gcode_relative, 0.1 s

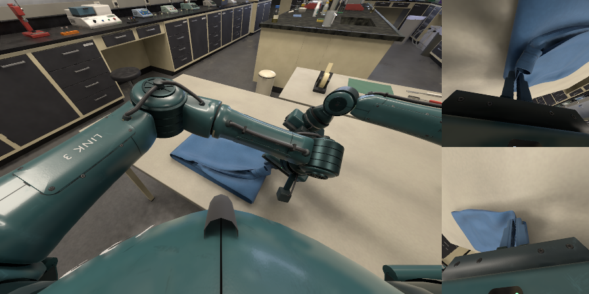R 474 -217 67, 18 38 -91, -45 -79 -42, 5. L 386 -159 62, 54 12 -83, 45 79 40, 7. Base. Head 0 48. Camera 108 0 451, 67 0 -74, 0 -100 0

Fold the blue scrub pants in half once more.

T1 G91 G1 X0.0 Y0.0 Z0.0 A0.0 B0.0 C0.0 S7.2
T2 G91 G1 X0.0 Y0.7 Z0.9 A0.0 B0.0 C0.0 S17.5
